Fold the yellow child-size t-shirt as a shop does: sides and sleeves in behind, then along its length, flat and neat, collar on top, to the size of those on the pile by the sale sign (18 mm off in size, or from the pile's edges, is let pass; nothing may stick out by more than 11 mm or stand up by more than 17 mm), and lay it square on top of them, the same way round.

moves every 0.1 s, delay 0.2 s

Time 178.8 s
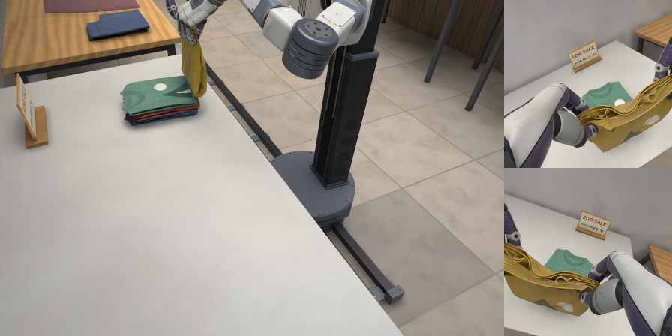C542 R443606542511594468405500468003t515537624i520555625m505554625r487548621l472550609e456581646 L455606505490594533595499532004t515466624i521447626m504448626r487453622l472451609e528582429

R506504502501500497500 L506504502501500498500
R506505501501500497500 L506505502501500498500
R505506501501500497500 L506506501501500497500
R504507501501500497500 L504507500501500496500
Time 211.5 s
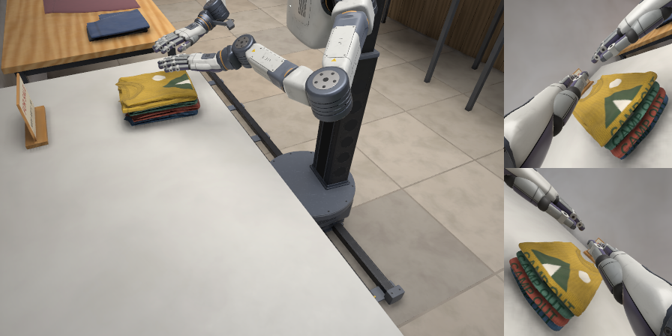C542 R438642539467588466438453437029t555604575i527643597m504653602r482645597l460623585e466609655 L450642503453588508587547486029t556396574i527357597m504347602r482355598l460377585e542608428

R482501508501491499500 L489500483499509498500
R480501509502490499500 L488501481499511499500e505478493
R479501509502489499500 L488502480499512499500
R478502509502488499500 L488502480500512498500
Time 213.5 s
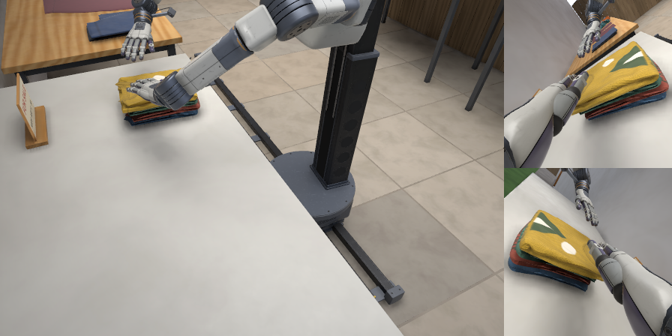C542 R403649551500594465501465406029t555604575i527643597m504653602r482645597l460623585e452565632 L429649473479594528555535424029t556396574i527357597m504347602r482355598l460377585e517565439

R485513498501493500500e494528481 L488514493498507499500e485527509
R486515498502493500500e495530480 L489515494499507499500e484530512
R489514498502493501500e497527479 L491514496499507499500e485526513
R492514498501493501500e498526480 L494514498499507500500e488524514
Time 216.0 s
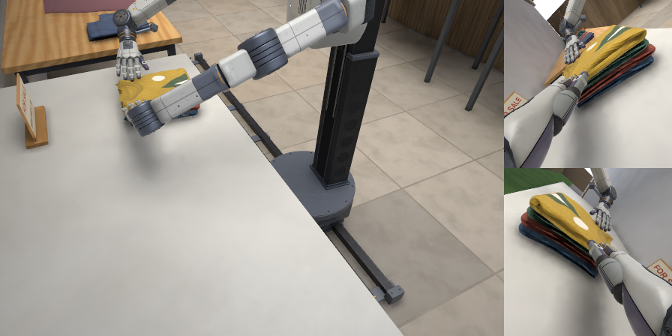C542 R394665550507595470521469408030t555604575i527643597m505654602r483645597l460623585e449595615 L421665468488595529538532413030t556396574i527356597m505346601r483355598l460377585e504595450

R499502499 L499503499i499499498
R500504500 L499504499
R500505500i499500500 L499505499i499499497
R499505500 L499505499i499499497
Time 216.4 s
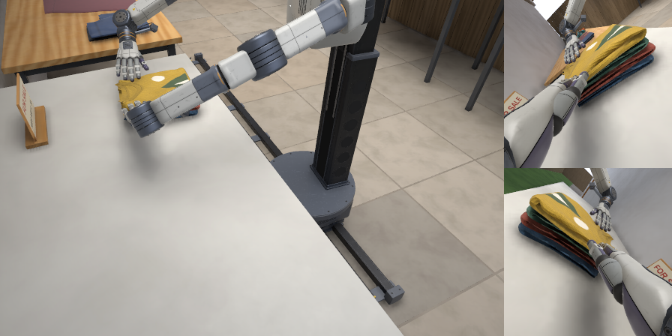C542 R394665550507595469522469408030t555604575i527643597m505654602r483645597l460623585e449596615 L421665468488595529538532413030t556396574i527357598m505346601r483355598l460377585e504596451

R499504499m499498502 Li499499496m499502502r499500500
Rr500499501 L499504499i499498495
Rm499497502 Li500497494
Li500499497m499503503
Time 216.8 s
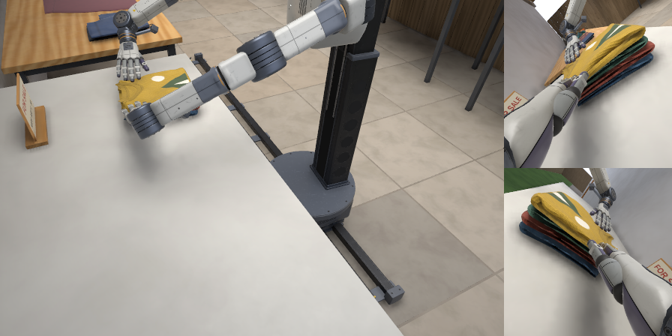C542 R394666550507595469521468408030t555604575i527644596m505654601r483646596l460623585e449596615 L421666468487595529537532413031t556396574i527356596m505346601r483355597l460377585e503597452

Rm499497503r499498502 Li500499499m499503504
Li501500502
R499500500i500499501m499497504 L500499499i501501503m499504505
R499496500m499497504 L500494500i500503504
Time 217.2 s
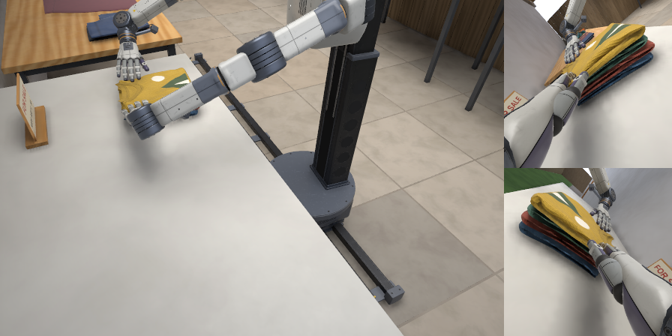C542 R394666550507595469522468408030t555604575i527644596m504654600r482645597l460623585e449596615 L421666468487595529537532413032t556396574i526354591m505345600r482355597l460377585e503597452

R499492500 L500491500i500503504m499504505
R500489500501500500500m499498503r500499501 L500489500
R501488500r500501500 L500488500m499502502
R501488500m500501499 L501488500m500500499
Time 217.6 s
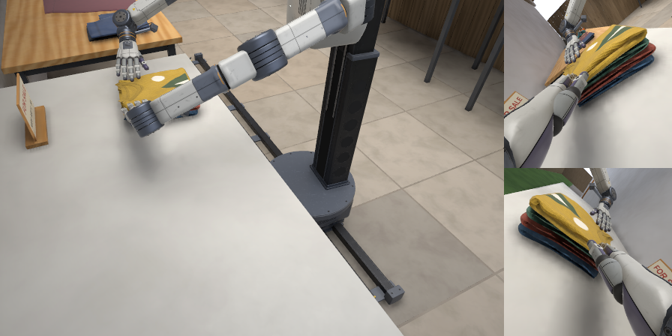C542 R393663550507595469522469408028t555604575i527643597m504652604r482644598l460623585e449594616 L421663468488595529538531413029t556396574i527356595m504348604r482355597l460377585e505594449

R503489501m501502498 L503489501m500498497
R506490503r501500500 L507490503m501497497
R511490505 L513491505
R518491508m500500499 L519491506
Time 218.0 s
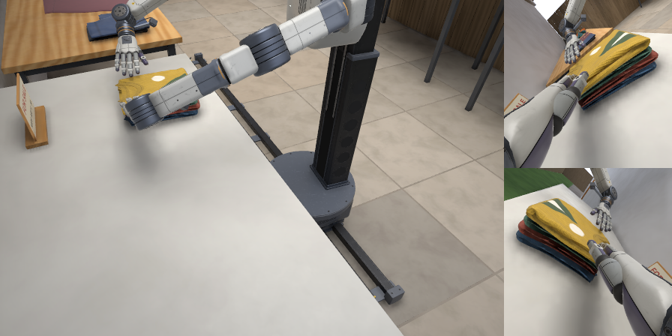C542 R394659550507595470522469407029t555604575i527643597m504652603r482645598l460623585e449590618 L421659468488595529538531413029t556396574i527356596m504349604r482355597l460377585e506591447

R523494510r500500499 L522494508
R524498510 L523498509
R522503509r500499500 L522503509
R520507509r500499500 L521507507
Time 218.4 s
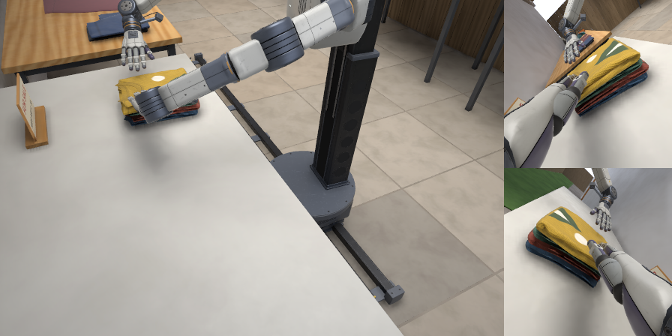C542 R402656553507595470522469407029t555604575i527643597m504653602r483643600l460623585e451583632 L429656471488595528538531413030t556396574i527356596m504347602r482355597l460377585e515583438

R516510507r499503496 L516510506
R509510504r499505494 L509510503e504500497
R503510502 L504510501
R500511501 L501510500
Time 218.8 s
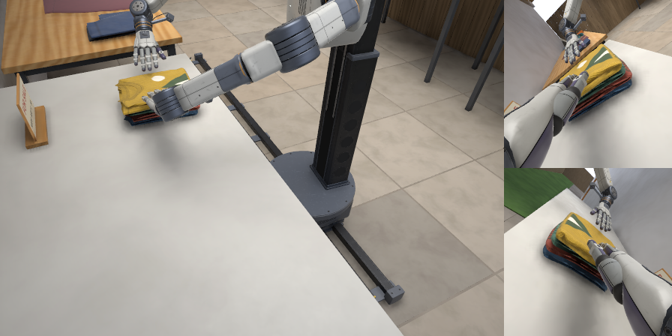C542 R410658556507595470522469407029t555604575i527643597m504653602r483640603l460623585e452583638 L437659474488595529538531413030t556396574i527356596m505347602r482355597l460377585e520582434

R500510500r500499500 L500511500
R500509499 L500509500
R501507499r500503496 L500507500
R501506500 L500506500
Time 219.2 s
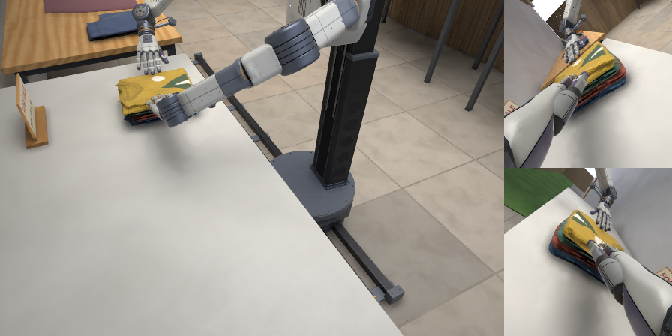C542 R410662557507595470522469407029t555604575i527643597m504653602r483642602l460623585e452585638 L438662474488595529538531413030t556396574i527356596m505347602r482355597l460377585e519584435

R500505500r500506492 L500505500
R499505500r500505493 L500505499i500501501m500501500
R500505499m500500501r500501497 L500505499
R500504499r499501497 L500504499
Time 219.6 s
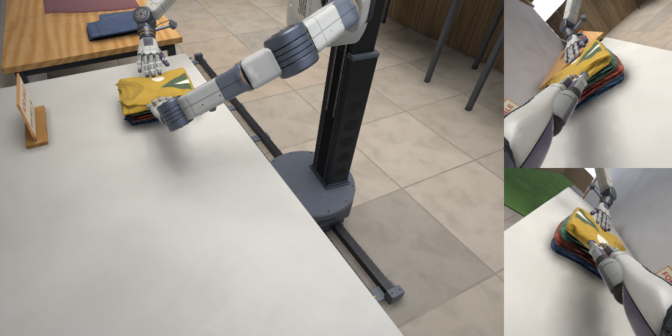C542 R410665557507595469522468408029t555604575i527643597m504654601r483643600l460623585e452587637 L438665474487595529538532413031t556396574i527356596m505346601r482355597l460377585e519586435

R500503499r499501496 L500504499m500502502r501500500
Rm500498503 L500503499i499502502
Rr499503492 Lm499503503
Rm501497503 Lm499503504r500501501
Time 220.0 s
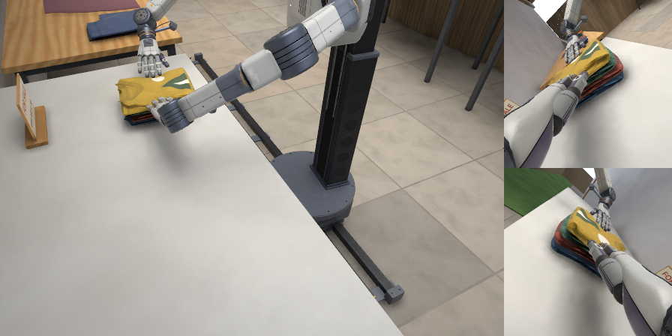C542 R410666557507595469522468408030t555604575i527644596m504655600r482644598l460623585e452587637 L438666474487595529538532413031t556396574i527356595m505345600r482355597l460377585e519587435

Rm501499501r500501497 Li500502503
Rm500499501r500499503 Lm500503505
Rm500497503r500498505 Lr500501501
R500497500m500496504 L500498499
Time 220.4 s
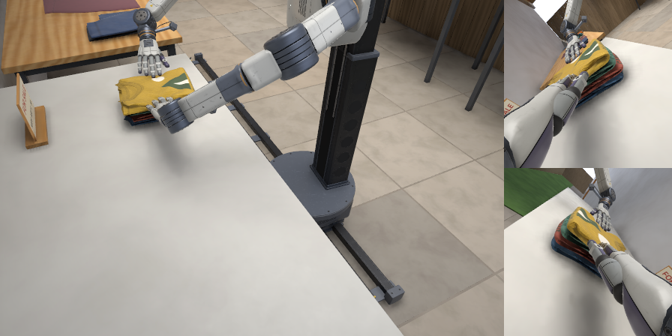C542 R410666556507595469522468408030t555604575i527644596m504655600r482646592l460623585e452587637 L438665474487595530538532413031t556396574i527356596m504346600r483355597l460377585e519587435

R500492500r501498504 L501493499m500503503
R499489500m500497503 L501489500m500501501
R500487500r500500501 L500487500m500501501
R500485500m500501500 L499486500i500499499m500501501r500499500
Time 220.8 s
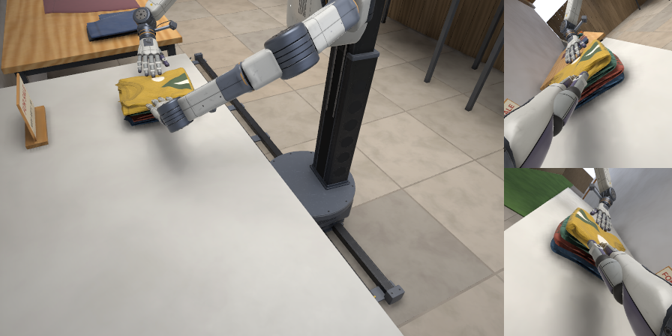C542 R410664556508595469522468408029t555604575i527643597m504653602r482645596l460623585e452586637 L438664474487595529538532413029t556396574i526357598m504347603r483356598l460377585e519586435

R500486500m500502498 L500486500m500500499
R500487500500501500500 L500487500500499500500m500499498
R500489500500503500500e502489504 L500489500500497500500
R501490500500508500500e504486509 L501490501500493500500
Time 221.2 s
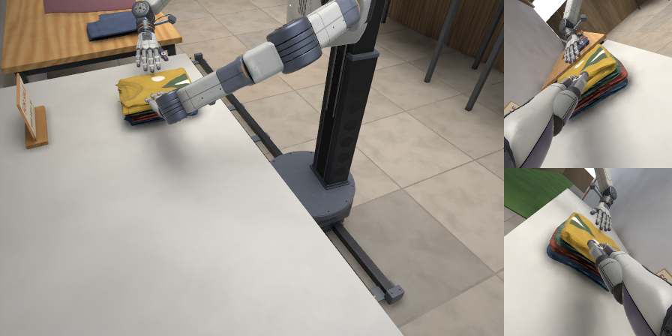C542 R410658556507595470522469407029t555604575i527643597m504653603r482645597l460623585e453582639 L438658474488595529538531413029t556396574i527357597m504348604r483354597l460377585e521581434

R502491499500512500500 L502491501500488500500
R503491498499514500500 L502491502501486501500
R504491498499515500500 L502491504501485501500
R505493498499515500500 L502493505500485501500
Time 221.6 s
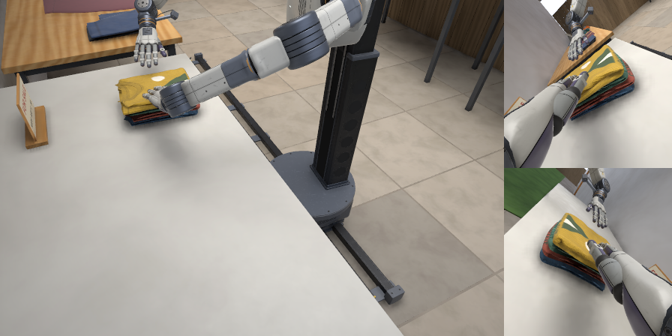C542 R411654556503595469509469405029t555604575i527643597m504653602r482645597l460623585e455576644 L438654474484595527549531418029t556396574i527357597m504347602r483355598l460377585e527577430

R505494496499515501500 L502493506500484501500
R505494496499516501500 L503494506501484500500
R506493495500516500500 L503494507501484500500
R506493495500516500500 L502494507500484501500
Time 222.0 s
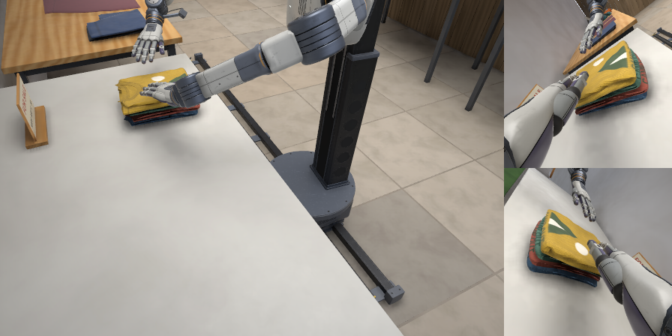C542 R412651555496595468488467406029t555604575i527643597m504653602r482645597l460623585e458572650 L439651476477595523566533432030t556396574i527357597m504347602r483355598l460377585e532573428

R507494494499516500500 L502494508500484501500
R506494495499516500500 L502494508500484501500
R505493495499516501500 L501493508500484500500
R505493495500516501500 L500493507500484500500
